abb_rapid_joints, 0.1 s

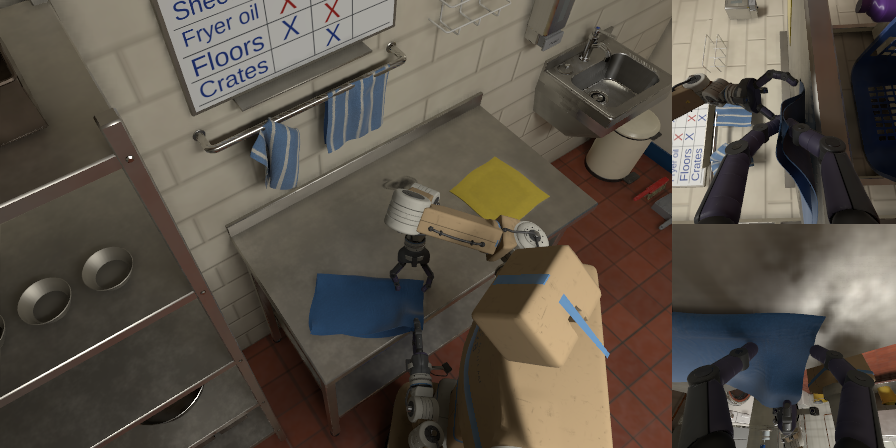R joints 110 -6 130 124 70 9 -28, 266 -297 904, -6 42 -91, -99 -14 0, 61, tips 0 -39 146, 0 38 147. L joints 17 12 -74 95 -5 4 18, 238 -170 920, 19 -98 0, 0 0 -100, 0, tips 0 7 147, 0 -9 149. Torso joints 525. Camera 298 440 2299, 14 -55 -83, -98 -20 -3
T_ROB_R: MoveAbsJ [110.0,-5.6,129.5,124.4,70.5,8.7,-27.6], vmax, fine, tool0;
T_ROB_R: g_MoveTo 60.7;
T_ROB_R: Set_thumb [0.0,-38.8,146.1];
T_ROB_R: Set_index [0.0,38.5,146.5];
T_ROB_L: MoveAbsJ [16.8,12.4,-74.5,95.3,-4.8,4.0,18.0], vmax, fine, tool0;
T_ROB_L: g_MoveTo 0.0;
T_ROB_L: Set_thumb [0.0,7.2,147.3];
T_ROB_L: Set_index [0.0,-9.0,148.7];
Set_torso [524.6];

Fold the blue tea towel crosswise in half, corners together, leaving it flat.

T_ROB_R: MoveAbsJ [109.3,-5.5,130.0,123.8,70.3,8.1,-27.3], vmax, fine, tool0;
T_ROB_R: g_MoveTo 60.9;
T_ROB_R: Set_thumb [0.0,-39.4,145.9];
T_ROB_R: Set_index [0.0,39.4,147.2];
T_ROB_L: Set_thumb [0.0,-24.1,127.5];
T_ROB_L: Set_index [0.0,34.9,116.8];
